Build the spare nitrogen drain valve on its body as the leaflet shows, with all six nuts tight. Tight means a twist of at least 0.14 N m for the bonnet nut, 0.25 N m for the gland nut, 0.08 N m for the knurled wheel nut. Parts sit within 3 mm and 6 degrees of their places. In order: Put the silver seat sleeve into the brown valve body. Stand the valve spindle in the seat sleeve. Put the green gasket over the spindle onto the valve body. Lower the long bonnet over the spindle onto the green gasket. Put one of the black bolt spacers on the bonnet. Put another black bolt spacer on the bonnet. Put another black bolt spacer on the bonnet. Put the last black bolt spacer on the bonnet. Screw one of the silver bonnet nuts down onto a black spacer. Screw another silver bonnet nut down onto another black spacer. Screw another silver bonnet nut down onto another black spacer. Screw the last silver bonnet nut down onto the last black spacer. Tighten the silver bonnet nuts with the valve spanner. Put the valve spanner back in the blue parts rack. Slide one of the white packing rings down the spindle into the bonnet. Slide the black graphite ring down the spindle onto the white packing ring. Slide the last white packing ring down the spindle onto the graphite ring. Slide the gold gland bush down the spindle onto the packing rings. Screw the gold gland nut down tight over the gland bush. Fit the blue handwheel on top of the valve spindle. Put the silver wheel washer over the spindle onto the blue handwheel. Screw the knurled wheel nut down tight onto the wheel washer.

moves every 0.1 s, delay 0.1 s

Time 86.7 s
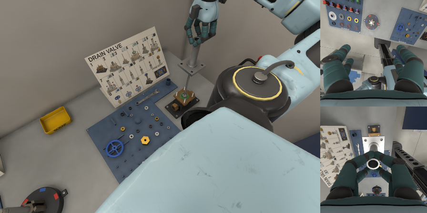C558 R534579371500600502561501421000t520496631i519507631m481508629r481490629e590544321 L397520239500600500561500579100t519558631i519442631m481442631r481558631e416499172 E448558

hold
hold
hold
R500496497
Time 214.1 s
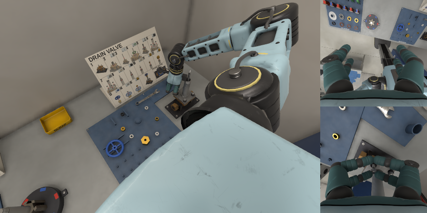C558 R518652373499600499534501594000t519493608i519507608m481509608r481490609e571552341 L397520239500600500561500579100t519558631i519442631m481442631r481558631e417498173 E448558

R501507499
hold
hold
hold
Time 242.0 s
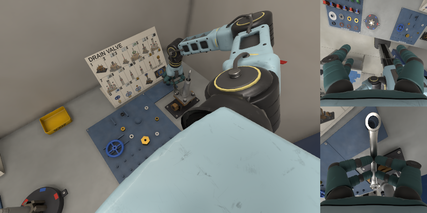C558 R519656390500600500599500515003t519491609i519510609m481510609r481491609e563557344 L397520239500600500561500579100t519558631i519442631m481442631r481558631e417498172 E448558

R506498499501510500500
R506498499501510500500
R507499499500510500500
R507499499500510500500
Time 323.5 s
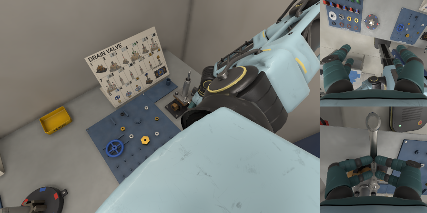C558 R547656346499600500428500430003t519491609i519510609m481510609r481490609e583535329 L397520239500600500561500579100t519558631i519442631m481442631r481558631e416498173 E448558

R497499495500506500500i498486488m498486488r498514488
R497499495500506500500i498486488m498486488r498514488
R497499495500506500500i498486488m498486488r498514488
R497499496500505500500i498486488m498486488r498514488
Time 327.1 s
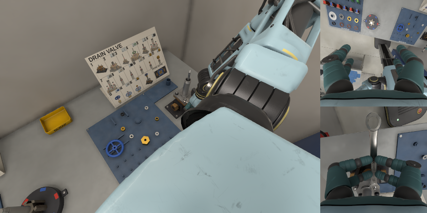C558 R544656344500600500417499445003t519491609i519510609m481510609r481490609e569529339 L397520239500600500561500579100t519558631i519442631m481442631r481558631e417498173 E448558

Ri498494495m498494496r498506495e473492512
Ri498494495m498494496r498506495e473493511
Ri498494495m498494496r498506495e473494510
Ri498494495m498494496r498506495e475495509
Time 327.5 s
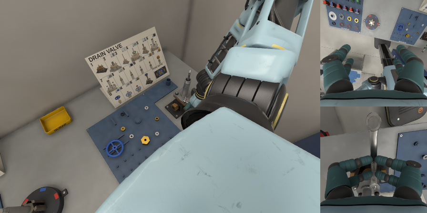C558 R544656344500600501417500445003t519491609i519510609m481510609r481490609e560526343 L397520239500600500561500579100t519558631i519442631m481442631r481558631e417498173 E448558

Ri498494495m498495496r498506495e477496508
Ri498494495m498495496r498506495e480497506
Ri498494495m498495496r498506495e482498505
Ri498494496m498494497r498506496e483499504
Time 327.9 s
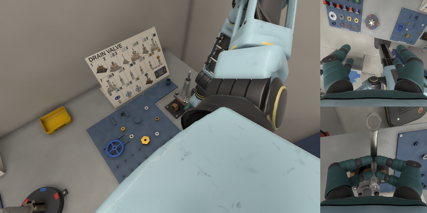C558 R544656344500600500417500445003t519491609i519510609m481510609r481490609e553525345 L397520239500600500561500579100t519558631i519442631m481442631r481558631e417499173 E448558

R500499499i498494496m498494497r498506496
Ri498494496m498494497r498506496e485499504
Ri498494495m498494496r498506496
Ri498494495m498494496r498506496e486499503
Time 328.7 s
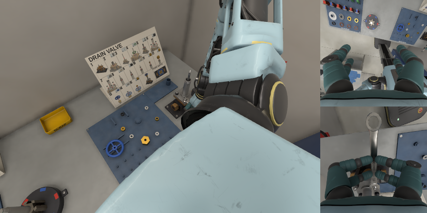C558 R545656343500600500416500446003t519491609i519510609m481510609r481490609e547524346 L397520239500600500561500579100t519558631i519442631m481442631r481558631e417498173 E448558

R516487490i498494496m498495496r498506496
R518484497500499500500i498494496m498494496r498506496
R522480508500494500500i498494496m498494496r498506496
R525476519500487500500i498494495m498494496r498506495
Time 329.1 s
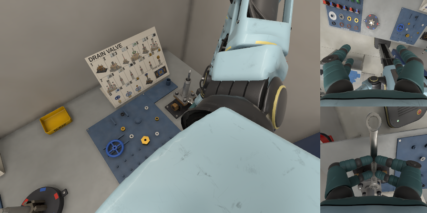C558 R550651341500600500416500446003t519491609i519510609m481510609r481490609e552519343 L397520239500600500561500579100t519558631i519442631m481442631r481558631e417498173 E448558

R527474529500476500500i498494495m498494496r498506495
R527472536500468499500i498494496m498494496r498506496
R525473541500461499500i498494496m498494496r498506496
R520474544500458499500i498494496m498494496r498506496
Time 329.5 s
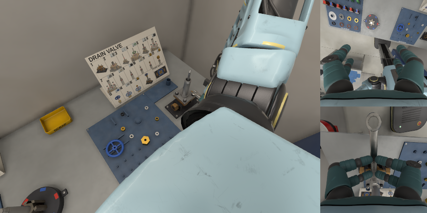C558 R559642352499600500436499423003t519491609i519510609m481510609r481490609e557511336 L397520239500600500561500579100t519558631i519442631m481442631r481558631e417498173 E448558

R514478545500456500500i498494496m498494496r498506496e520498489
R508482546501455500500i498494496m498494496r498506496e521505493
R501486546501455500500i498494496m498494496r498506496e518511498
R495490546501455500500i498494496m498494496r498506496e514516502
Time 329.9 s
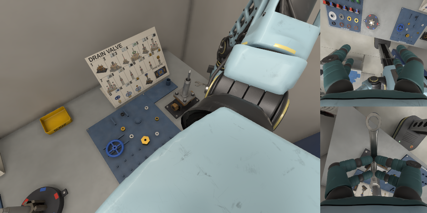C558 R563635368499600499486499401003t519491609i519510609m481510609r481490609e564512334 L397520239500600500561500579100t519558631i519442631m481442631r481558631e416499173 E448558

R489493545501455500500i498494496m498494496r498506496
R485496544501455500500i498494496m498494496r498506496
R480499542501454500500i498494496m498494496r498506496
R478502540501455500500i498494496m498494496r498506496
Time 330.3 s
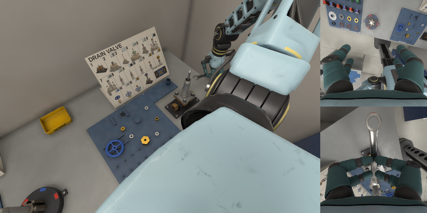C558 R560633385500600499541499409003t519491609i519510609m481510609r481490609e568521336 L397520239500600500561500579100t519558631i519442631m481442631r481558631e417498173 E448558

R474505539501455500500i498494496m498494496r498506496
R471508537501455500500i498494496m498494496r498506496
R465513534501454500500i498494496m498494496r498506496
R463517531502455501500i498494496m498494496r498506496
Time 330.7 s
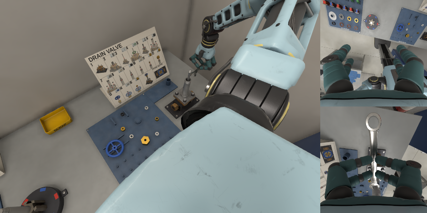C558 R550635399500600498584499446003t519491609i519510609m481510609r481490609e569538341 L397520239500600500561500579100t519558631i519442631m481442631r481558631e417498172 E448558

R463523525502458501500i498494496m498494496r498506496e497599499
R463528518502462500500t500503499i500496498m500496498r500504498
R460531509502466500500t500502499i500497499
R465526502502474500500
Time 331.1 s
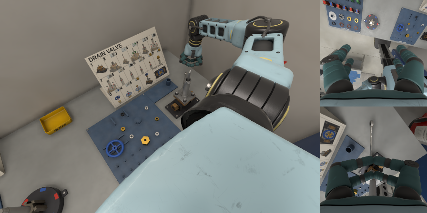C558 R537643408500600498600500494000t519494608i519506607m481507607r481494607e564568341 L397520239500600500561500579100t519558631i519442631m481442631r481558631e416499172 E448558

R478515499t500502498i500496498m500496498r500504498
Rt500503499
R498500498501499500500
Rt500501500i500499500m500499500r500501500
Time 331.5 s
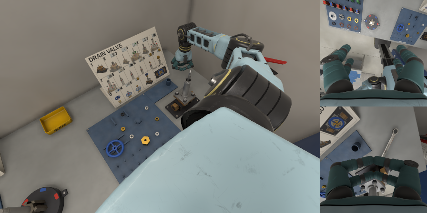C558 R531649408500600499599500511000t519494608i519506607m481506608r481494607e562572341 L397521239500600500561500579100t519558631i519442631m481442631r481558631e417498172 E448558

hold
Ri500499500
Rt500500499i500500499m500499499r500501499
Rm500500499r500500499
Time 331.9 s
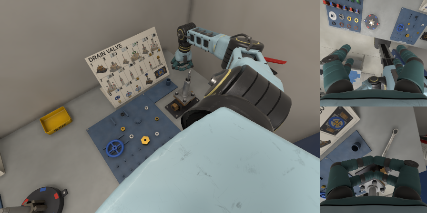C558 R530649408500600500599500512000t519494609i519507608m481507608r481494608e561572341 L397520239500600500561500579100t519558631i519442631m481442631r481558631e417498172 E448558

Rt500496500i500504500m500504500r500496500
Rt500490501i500510501m500510501r500490501
Rt500487501i500513501m500512501r500487501
Rt500490501i500510501
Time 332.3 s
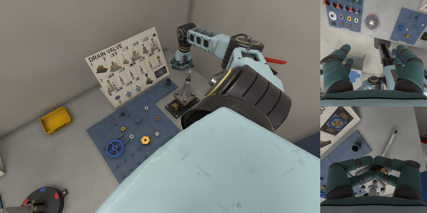C558 R530649408500600500599500511008t519488609i519512608m481512609r481489609e561572341 L397520239500600500561500579100t519558631i519442631m481442631r481558631e417498172 E448558

Rt500495500
hold
hold
hold
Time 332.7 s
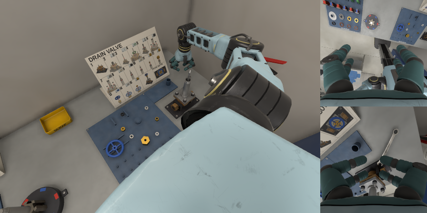C558 R530649408500600500599500511023t519480609i519520609m481520609r481480609e561572341 L397520239500600500561500579100t519558631i519442631m481442631r481558631e417498172 E448558

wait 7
R501498498 L501502498
Re502503501 L501507498e500507501
Re504506501 L500512498e500513501
Re505509501 L500517497e500518502
Re506510501 L500519498e500520501
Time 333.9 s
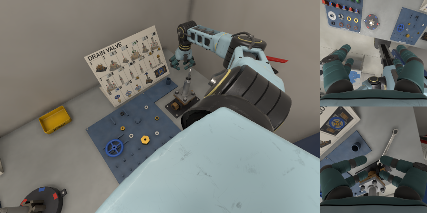C558 R530645408500600500599500511023t519480609i519520609m481520609r481480609e563570341 L397521239500600500561500579100t519558631i519442631m481442631r481558631e417499172 E448558

Re506510501 L500521498e500522501
Re505510501 L500521498e500522501
Re504510501 L500520498e500521501
R500499498e503509501 L501517498e500518501
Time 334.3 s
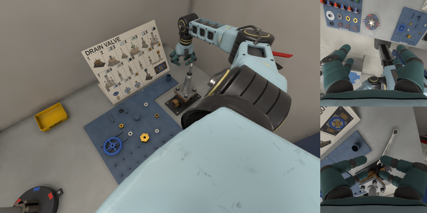C558 R530638408500600500599500512023t519480609i519520609m481520609r481480609e565565342 L397520239500600500561500579100t519558631i519442631m481442631r481558631e417499172 E448558

Re501508501 L501513498e500514501
L501508498e500508501
hold
hold
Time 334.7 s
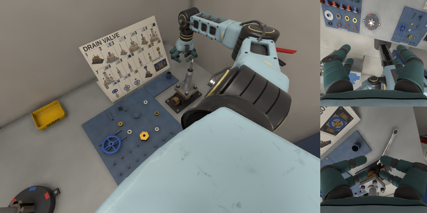C558 R530634408500600500599500511023t519480609i519520609m481520609r481480609e566563342 L397520239500600500561500579100t519558631i519442631m481442631r481558631e417498172 E448558

hold
R503493498m500499500
R508486497t500502498i500497498m500496498r500503498
R517485496499503500500t500501500i500499500m500499500r500501500
R524490495498506500500t500502499i500497499m500497499r500503499
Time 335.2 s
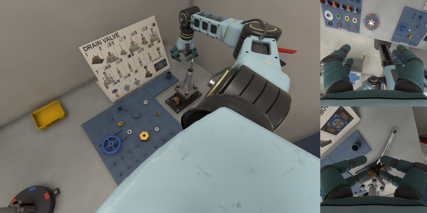C558 R532631408500600500599500511022t519481608i519519608m481518609r481481608e568559341 L397520239500600500561500579100t519558631i519442631m481442631r481558631e417498172 E448558

R529501494498510500500t500503499i500496498m500496498r500505498
R530512493497513500500t500500501i500501501m500500501r500500501 L500500498
R527526493497517500500t500500501i500501501m500501501r500499501
R522537494496519500500
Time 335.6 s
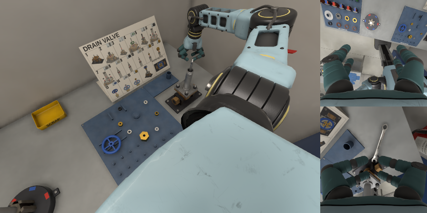C558 R541633406500600497600500499018t519483608i519517608m481516608r481484608e570553341 L397520239500600500561500579100t519558631i519442631m481442631r481558631e417498173 E448558

R514546496497518500500
R505550498497514500500m500501500
R498547499499508500500
R495541500
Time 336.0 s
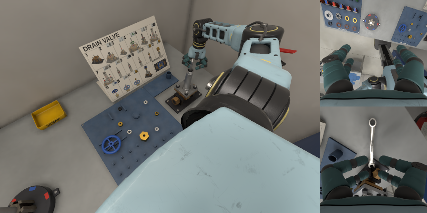C558 R546649406498600492598500478019t519482609i519518609m481518609r481482609e565569340 L397520239500600500561500579100t519558631i519442631m481442631r481558631e416498172 E448558

R495529499
R497520499
R498511499
R500506499
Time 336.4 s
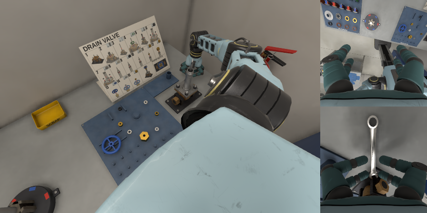C558 R545659406498600492597500477019t519482609i519518609m481518609r481482609e560575340 L397520239500600500561500579100t519558631i519442631m481442631r481558631e417498172 E448558

hold
hold
hold
hold
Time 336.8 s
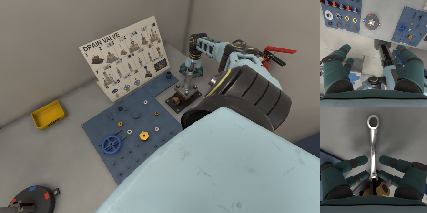C558 R545661406498600493597500477019t519482609i519518609m481518609r481482609e560576340 L397520239500600500561500579100t519558631i519442631m481442631r481558631e417498172 E448558

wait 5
R501507499500501500500
R501515500
R500518499
R499515499
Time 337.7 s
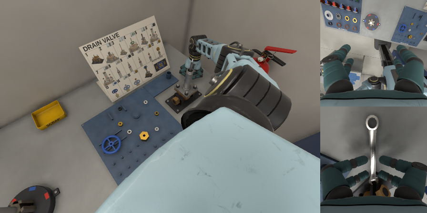C558 R545665406498600492597500476019t519482609i519518609m481518609r481482609e555579341 L397520239500600500561500579100t519558631i519442631m481442631r481558631e417498172 E448558

R500509498
hold
hold
hold
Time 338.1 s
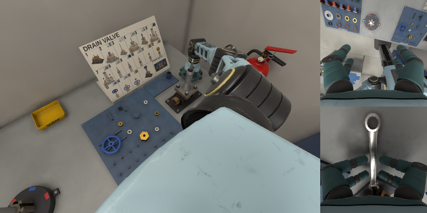C558 R545667406498600492597500476019t519482609i519518609m481518609r481482609e553580341 L397520239500600500561500579100t519558631i519442631m481442631r481558631e417498172 E448558

R500499499
hold
hold
Rt500505500i500495500m500495500r500505500
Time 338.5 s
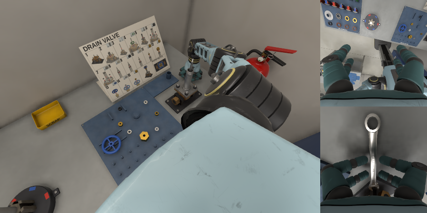C558 R545668406498600493597500476019t519482609i519518609m481518609r481482609e553580341 L397520239500600500561500579100t519558631i519442631m481442631r481558631e417498172 E448558

hold
Rt500505500m500495500
Rt500505500i500495500m500495500r500505500
Rt500505500i500495500m500495500r500505500
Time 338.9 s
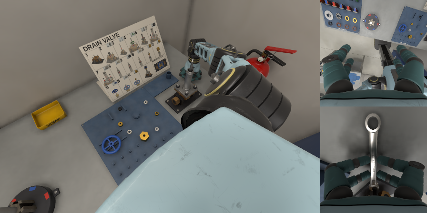C558 R545668406498600493597500476009t519488609i519513609m481513609r481487609e553580341 L397520239500600500561500579100t519558631i519442631m481442631r481558631e417498172 E448558

Rt500503500i500495500m500495500r500505500
Rt500501499i500499499m500499499r500501499
Rt500501498i500497497m500497497r500502498
Rr500502497
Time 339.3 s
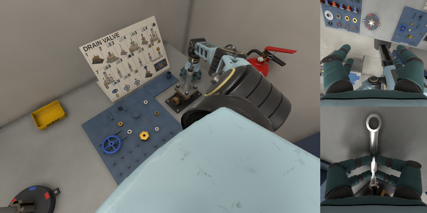C558 R545667406498600493597500476004t519490609i519510608m481510609r481489609e553580341 L397520239500600500561500579100t519558631i519442631m481442631r481558631e417498173 E448558

Rt500503499i500497498m500496498r500504498
Rt500503499i500496499
Ri500496498m500496498r500505497
Rt500503498i500495498m500495498r500505497
hold
R500500498
R500499498
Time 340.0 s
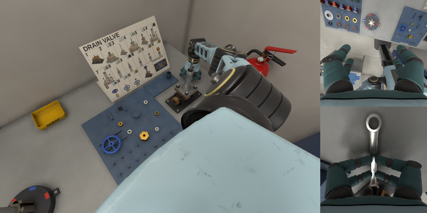C558 R545667406498600493597500476003t519490609i519510608m481510608r481489609e553580341 L397520239500600500561500579100t519558631i519442631m481442631r481558631e417498173 E448558

R500497499
R501495501
R501492503
R502489505
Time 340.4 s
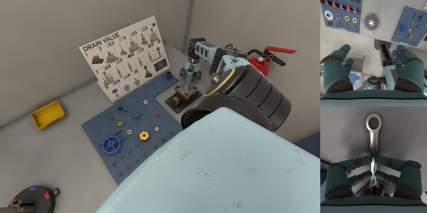C558 R545666406498600492597500476003t519490609i519510609m481510609r481490609e553579341 L397520239500600500561500579100t519558631i519442631m481442631r481558631e417498172 E448558

R502486506
R502480505
R501474504
R498466504500498500500
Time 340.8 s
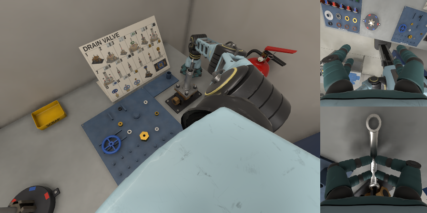C558 R546661409498600493597500476003t519490609i519510609m481510609r481490609e555577342 L397520239500600500561500579100t519558631i519442631m481442631r481558631e417498172 E448558

R494459505501495500500
R488456506502488500500
R482457506503482500500
R476461503504478500500
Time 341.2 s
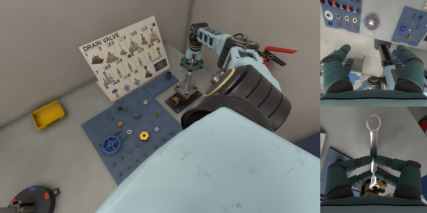C558 R543648411499600494599500485003t519490609i519510609m481510609r481490609e560570343 L397520239500600500561500579100t519558631i519442631m481442631r481558631e417498172 E448558

R472467499504478500500
R471477492503481500500
R472487487502486501500i500495496m500494496
R478498483501492501500
